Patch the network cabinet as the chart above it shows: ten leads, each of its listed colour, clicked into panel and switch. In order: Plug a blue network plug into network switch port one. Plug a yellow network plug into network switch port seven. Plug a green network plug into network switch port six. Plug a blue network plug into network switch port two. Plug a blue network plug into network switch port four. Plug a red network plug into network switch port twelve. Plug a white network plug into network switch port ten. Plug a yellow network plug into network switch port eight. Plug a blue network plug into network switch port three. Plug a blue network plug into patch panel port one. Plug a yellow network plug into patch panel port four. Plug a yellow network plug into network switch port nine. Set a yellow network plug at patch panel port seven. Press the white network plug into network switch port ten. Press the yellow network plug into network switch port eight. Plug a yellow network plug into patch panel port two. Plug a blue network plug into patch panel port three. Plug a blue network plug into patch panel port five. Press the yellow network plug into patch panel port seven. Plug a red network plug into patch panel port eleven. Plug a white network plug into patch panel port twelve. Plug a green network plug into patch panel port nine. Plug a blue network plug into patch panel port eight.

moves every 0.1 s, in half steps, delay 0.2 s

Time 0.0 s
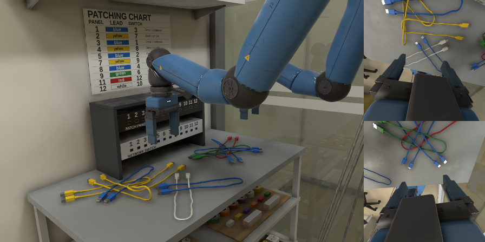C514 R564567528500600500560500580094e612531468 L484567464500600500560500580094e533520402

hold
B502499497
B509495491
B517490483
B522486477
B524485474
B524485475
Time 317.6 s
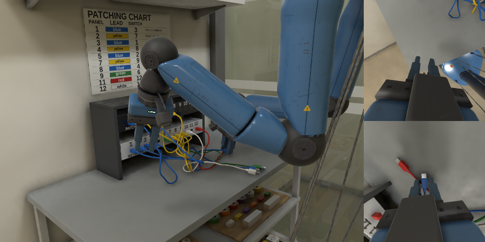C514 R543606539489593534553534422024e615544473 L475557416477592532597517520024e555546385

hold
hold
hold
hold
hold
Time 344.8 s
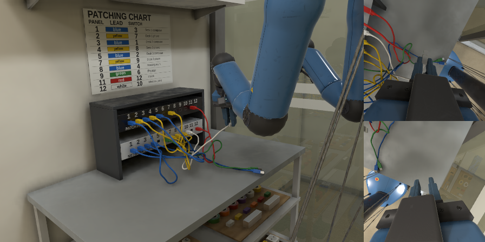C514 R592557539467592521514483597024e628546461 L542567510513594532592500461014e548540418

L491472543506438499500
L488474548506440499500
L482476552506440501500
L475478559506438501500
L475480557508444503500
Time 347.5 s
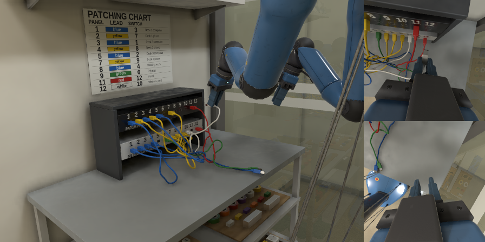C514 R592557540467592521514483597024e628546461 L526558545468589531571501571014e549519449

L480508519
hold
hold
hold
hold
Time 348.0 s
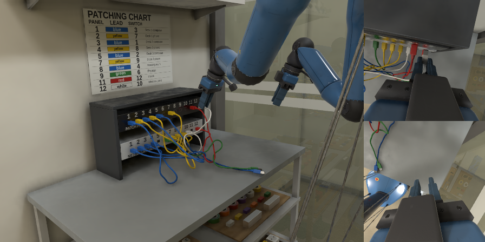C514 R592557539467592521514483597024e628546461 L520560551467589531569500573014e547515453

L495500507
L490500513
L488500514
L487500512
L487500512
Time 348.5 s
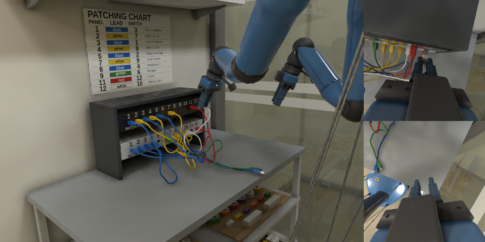C514 R592557539467592521514483597024e628546461 L518560553467589531569500573014e546512455

L484502514
L482502518
L480502519
L482502516
hold
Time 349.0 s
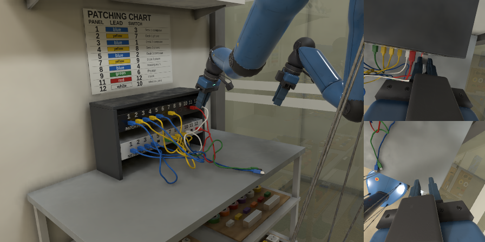C514 R593557539466592522514482597024e628546461 L516560555468590530569500573014e544508458

L493502507
L498504502
L500504500
hold
hold
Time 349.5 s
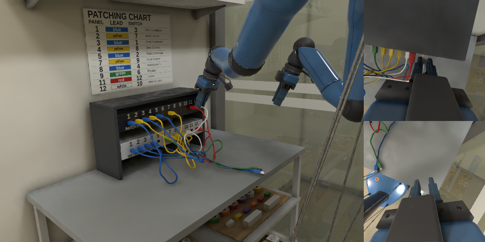C514 R592557539466592521514483597024e628546461 L516560555468589531569500573014e545510457

L498502502500500502514
L498502502500500502510
L498502500500500500500
hold
L500496500
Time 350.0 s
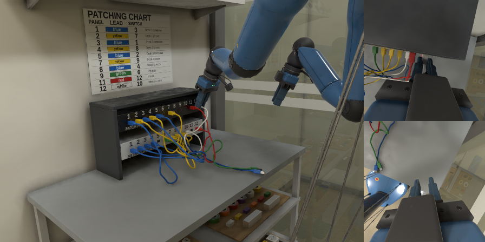C514 R592557539466592521514483597024e628546461 L516560555467589531569500573022e545510457

L509476493500502500500
L518452484500506500500
L523430475500522500500
L526414467498540498500
L539422453498552498500
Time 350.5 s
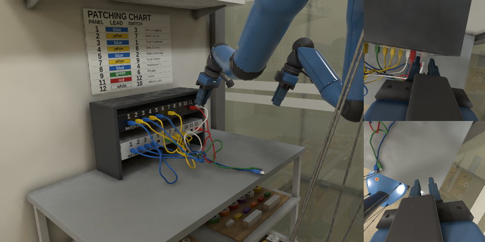C514 R592557540467592521514483597024e628546461 L519553553468589533572500569024e546514454

L551442439498558498500
L558466433496562500500
L560484430498562500500
L558500433498560500500
L552510433498560500500
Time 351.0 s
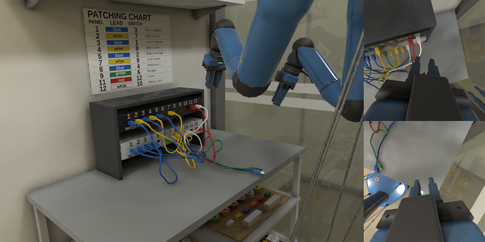C514 R592557539467592521514483597024e628546461 L533537535492590543598500518024e547525442

L549520436498562500500
L545530436498562502500
L543538438498562504500
L541542441498562504500
L539548443498560504500
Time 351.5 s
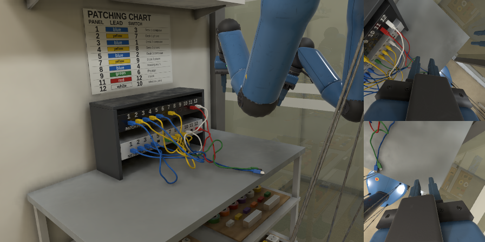C514 R592557539467592521514483597024e628546461 L545542519512590541594502466024e547535428

L536552445498560504500
L532560450497560504500
L527566453497560504500
L523574453497560504500
L519580455495560505500
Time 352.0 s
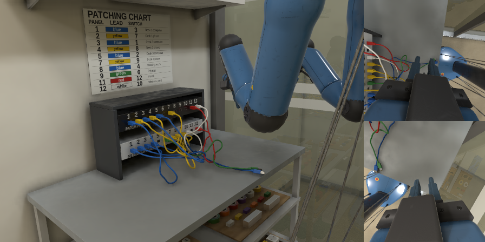C514 R592557539467592521514483597024e628546461 L556559503530592525554505416024e549540417

L512588462493558505500
L505596471493556505500
L500596482495550505500
L499588490497540504500
L503566496498524502500
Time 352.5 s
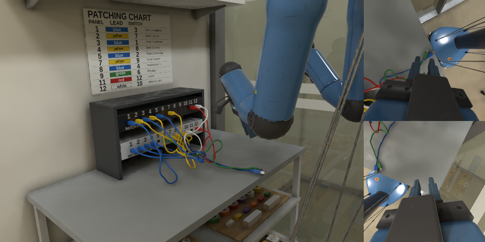C514 R592557539467592521514483597024e628546461 L559582494534594504507501400024e550541414

L510542499
L506520501
L502504500
hold
hold
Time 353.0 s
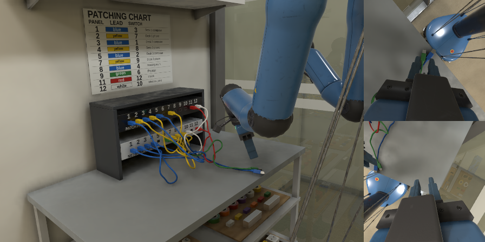C514 R592557539467592521514483597024e628546461 L560595493533594497492500400024e550541415

L515514504500500500512
L531528508500500498500
L535534510
L531534510500498498500
L527532507
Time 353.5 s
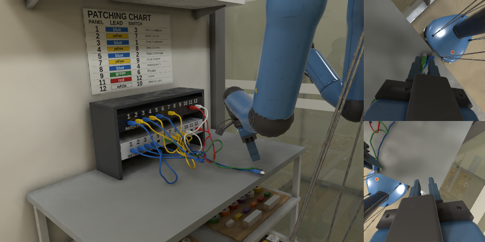C514 R592557539467592521514483597024e628546461 L564599494534594497492500400026e551540416

L518530502
L507526495
L501518490
L492508487
L486502486
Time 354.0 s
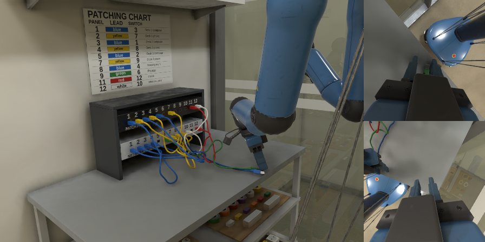C514 R592557539467592521514483597024e628546461 L569608495534594497493499400036e552540417

L484500488
L481498492
L477498497
L478498499
L478498501
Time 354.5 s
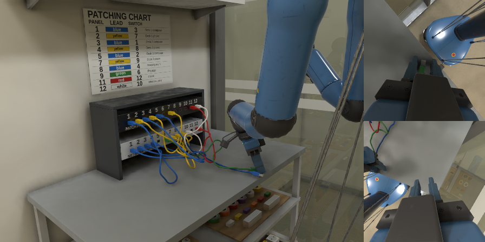C514 R592557539466592521514483597024e628546461 L565608492534594498493500400036e551541414

L480498502
L488498501
hold
hold
hold
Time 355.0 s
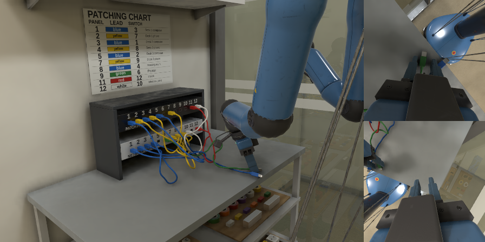C514 R592557539467592521514483597024e628546461 L561608492534594497493500400036e550541415

L500500502500500500464
L502502504
L502502504
L500502502
hold
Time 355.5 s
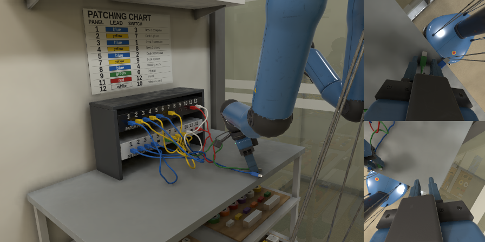C514 R592557539467592521514483597024e628546461 L561608493534594497493500400036e550540416

L500500500
hold
hold
L494472503500498504500
L487444506501492510500
L477428509499476510500
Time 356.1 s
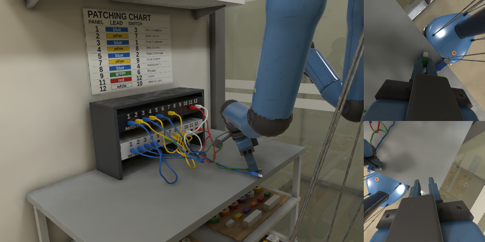C514 R592557539467592521514483597024e628546461 L561607493534594497493499400014e550541415

L469424514498460504500
L466424518500448500500
L466428520500440498500
L466432520500436498500
L466434520502436498500
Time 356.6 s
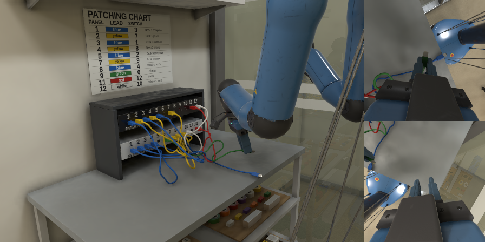C514 R592557539466592521514483597024e628546461 L553587497528596508528500404014e549541413

L468444518502438498500
L470454516502438496500
L470460516504436498500
L470466518504436498500
L472468519504438498500
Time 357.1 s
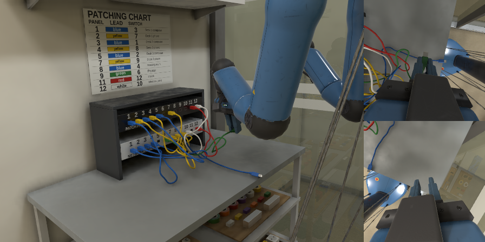C514 R592557539466592521514483597024e628546461 L544571502520595525578500438014e548541413

L472466517504438500500
L470468518504436500500
L468468522504436500500
L463470527504438502500
L455472532504438502500
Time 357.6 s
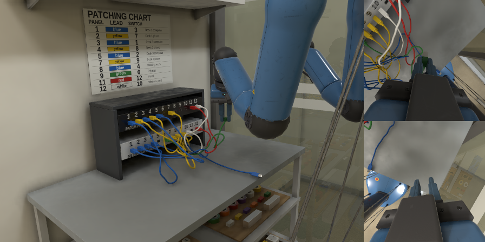C514 R592557539467592521514483597024e628546461 L535562507502593536600500495014e548540415

L450476536502436502500
L444478539502436502500
L437486548502440502500
L430496557502446500500
L429512565500462500500
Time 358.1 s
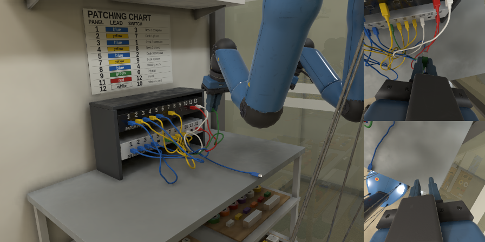C514 R592557539467592521514483597024e628546461 L520555519477592532582500558014e546534428

L435526566500478502500
L450528550
L467520528502498500500
L485510512
hold
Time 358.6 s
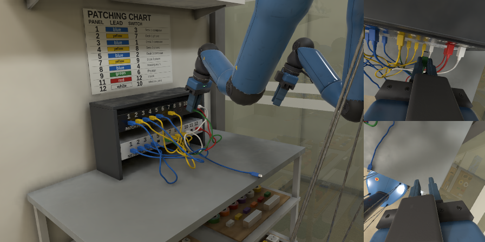C514 R592557540467592521514483597024e628546461 L505561533471592526568501573014e540525442

hold
hold
L495498505498502498500
L487494510496502497500
L485494512
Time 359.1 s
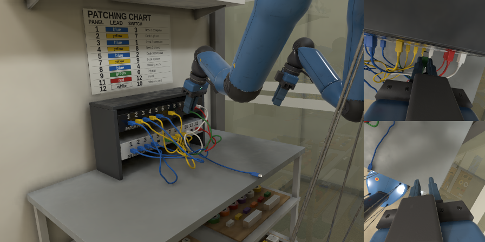C514 R592557539467592521514483597024e628546461 L504561534471592527568500573014e539524443

L487496512
L487498510
L485496512500500500500
L484496514
L484496514
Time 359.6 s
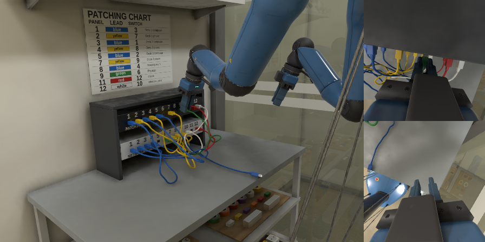C514 R592557539467592521514483597024e628546461 L500561537474593525569500572014e536520447

L484496514
L487496512
L496496502
L503496496
L505496495
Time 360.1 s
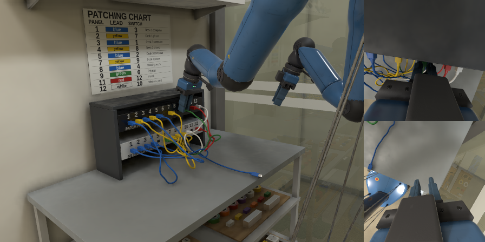C514 R593557539466592521514483597024e628546461 L499561538474594524569500572014e536518448

hold
hold
L503496496500500500514
L503496496500500500510
hold
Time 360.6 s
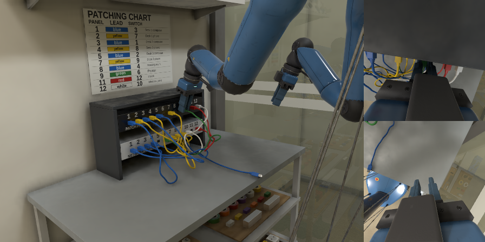C514 R592557540467592521514483597024e628546462 L499561538473593525569500572014e536520447

hold
hold
hold
L502496498
L507478493500504500500
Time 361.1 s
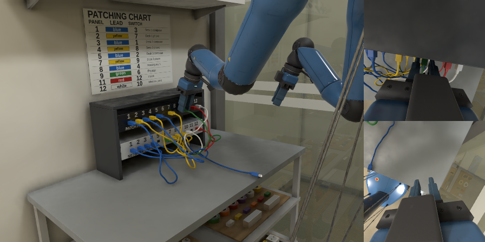C514 R592557539466592521514483597024e628546461 L500560537473593525569500572024e536520446

L516456484500510500500
L529450470502530502500
L538456463504552502500
L540466461506560503500
L538474463509562507500
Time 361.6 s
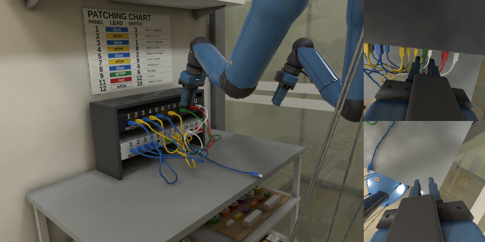C514 R592557540466592521514483597024e628546461 L506550531479592533584500555024e538525441

L536482465511562509500
L536484465511562509500
L536486467511562509500
L534490468511562511500
L536492465512562513500
